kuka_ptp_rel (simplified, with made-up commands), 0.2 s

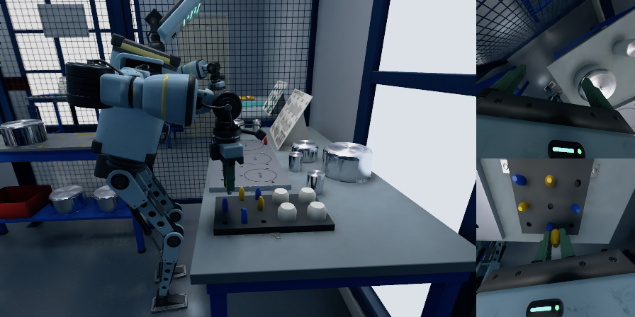R joints 98 110 -88 105 91 -80 -10, 263 -632 109, 1 -1 -100, 9 -100 1, 16. L joints 131 84 -105 116 -94 91 -114, 410 465 188, 14 10 -99, 57 -82 0, 110. Torso joints 460. Base. Camera 153 -1239 406, 20 92 -34, 97 -22 -1

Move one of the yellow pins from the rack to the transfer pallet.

R: PTP_REL {A1 -0.82, A2 -2.96, A3 1.62, A4 5.34, A5 -1.00, A6 -0.65, A7 8.43}
R: GRIP(0.4)
L: PTP_REL {A1 0.04, A2 0.12, A3 0.03, A4 0.06, A5 0.00, A6 0.03, A7 -0.05}
